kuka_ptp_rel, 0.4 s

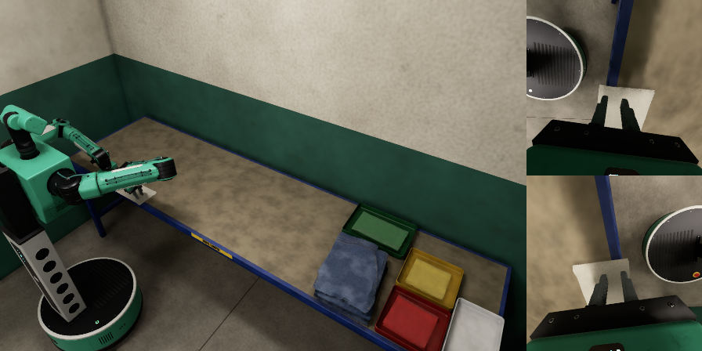R joints 94 38 -121 128 64 -66 6, 435 -149 49, 15 0 -99, -99 0 -15, 25. L joints 75 32 -100 124 61 -83 5, 435 79 48, 15 0 -99, 99 0 15, 24. Torso joints 644. Base. Camera -450 -1636 1470, 64 44 -63, 57 -82 0

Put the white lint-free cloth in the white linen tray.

R: PTP_REL {A1 -2.35, A2 -0.93, A3 -3.34, A4 9.92, A5 -23.01, A6 -9.31, A7 16.60}
R: GRIP(33.7)
L: PTP_REL {A1 -1.26, A2 -1.85, A3 -5.21, A4 9.36, A5 -19.56, A6 -7.49, A7 12.07}
L: GRIP(33.3)
SET_torso({t1 -2.7})
